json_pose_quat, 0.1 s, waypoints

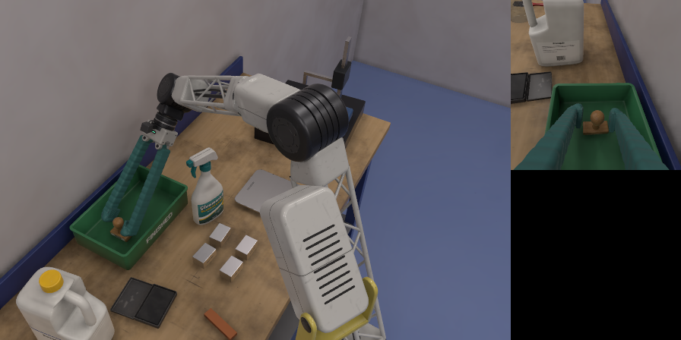R 586 553 70, -38 55 -74, 82 57 0, 58. Camera -412 449 1224, 68 -20 -71, -27 -96 2
{"arm": {"position": [0.586, 0.553, 0.070], "rotation": [0.318, -0.430, -0.828, -0.165], "gripper": 0.058}}

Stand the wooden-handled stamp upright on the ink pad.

{"arm": {"position": [0.585, 0.553, 0.070], "rotation": [0.318, -0.431, -0.828, -0.168], "gripper": 0.018}}
